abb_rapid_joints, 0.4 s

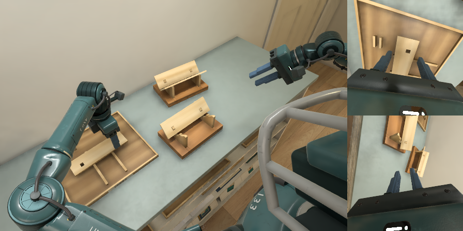R joints 116 66 -91 112 -66 60 -97, 471 -178 190, 43 61 -67, 39 55 74, 26. L joints 117 49 -115 81 -72 89 -41, 521 326 52, 0 0 -100, -93 -36 0, 69. Torso joints 256. Base. Camera 20 260 672, 63 -20 -75, -35 -94 -3
T_ROB_R: MoveAbsJ [116.1,66.1,-90.7,111.7,-65.5,59.9,-97.0], vmax, fine, tool0;
T_ROB_R: g_MoveTo 26.4;
T_ROB_L: MoveAbsJ [116.9,49.0,-115.2,81.3,-72.2,88.6,-40.8], vmax, fine, tool0;
T_ROB_L: g_MoveTo 68.7;
Set_torso [255.9];
Set_base [0.0,0.0,0.0];

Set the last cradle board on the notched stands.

T_ROB_L: MoveAbsJ [115.8,49.1,-115.4,81.7,-72.9,87.2,-40.5], vmax, fine, tool0;
Set_base [-0.2,0.0,0.0];
